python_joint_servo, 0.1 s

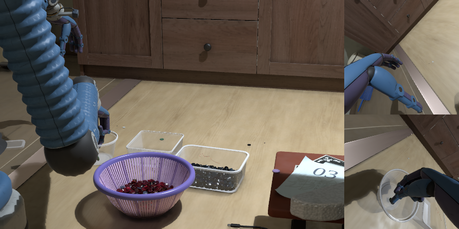R joints 36 14 -23 94 0 -61 27, 727 -169 55, -4 0 -100, 100 0 -4, 10, tips 15 22 145, 22 47 140, 6 46 140, -9 32 71. L joints 61 0 -30 90 -4 -84 31, 874 -30 312, 0 0 -100, -100 0 0, 116, tips 15 27 139, 23 -111 142, 6 -111 142, -11 -112 137. Torso joints 4. Camera -838 -897 781, 90 27 -35, 28 -96 -2
right.servo_j([0.625, 0.245, -0.395, 1.634, -0.006, -1.058, 0.463])
right.gripper.move(0.010)
right.move_thumb(0.015, 0.022, 0.145)
right.move_index(0.022, 0.047, 0.140)
right.move_middle(0.006, 0.046, 0.140)
right.move_ring(-0.009, 0.032, 0.071)
left.servo_j([1.057, -0.001, -0.531, 1.576, -0.068, -1.462, 0.533])
left.gripper.move(0.116)
left.move_thumb(0.015, 0.027, 0.139)
left.move_index(0.023, -0.111, 0.142)
left.move_middle(0.006, -0.111, 0.142)
left.move_ring(-0.011, -0.112, 0.137)
torso.move(0.004)

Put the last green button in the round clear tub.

right.servo_j([0.638, 0.255, -0.382, 1.713, 0.018, -1.147, 0.448])
right.move_index(0.022, 0.046, 0.140)
right.move_middle(0.007, 0.046, 0.139)
